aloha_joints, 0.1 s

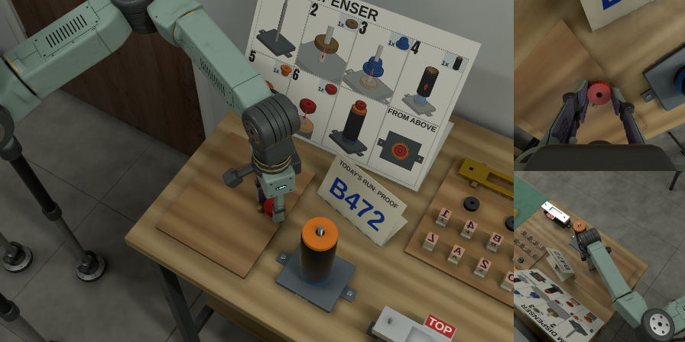R joints -50 103 90 96 77 88 105, 754 14 35, 0 0 -100, 50 -87 0, 38. Torso joints 581. Camera 871 -544 1005, -14 54 -83, 98 19 -4
[-0.877, 1.804, 1.577, 1.675, 1.338, 1.542, 1.825, 0.31, 0.581]

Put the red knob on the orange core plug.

[-0.877, 1.808, 1.572, 1.673, 1.334, 1.546, 1.826, 0.25, 0.581]
